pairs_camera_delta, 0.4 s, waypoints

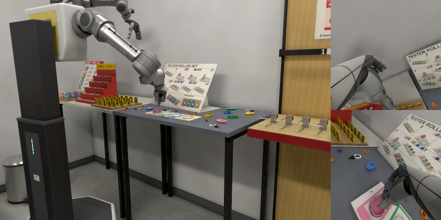R -48 -26 1680, -9 97 23, 29 -20 94, 2, tips 18 38 122, 19 65 124, 7 48 68, -11 47 60. L -222 -530 1932, 2 98 19, -51 18 -84, 104, tips 9 10 133, 25 -112 135, 7 -113 135, -11 -113 131. Base. Camera 1196, -3 -98 -19

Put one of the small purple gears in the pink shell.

R: position x=+5 y=+19 z=-8 rotation rx=+0.0 ry=-1.7 rz=-0.2 grip=-2 thumb thumb_x=+1 thumb_y=+8 thumb_z=-3 index index_x=+1 index_y=-8 index_z=-4 middle middle_x=+0 middle_y=+0 middle_z=+0 ring ring_x=+0 ring_y=-1 ring_z=+0 | L: position x=+0 y=+0 z=+2 rotation rx=+0.0 ry=+0.0 rz=-0.1
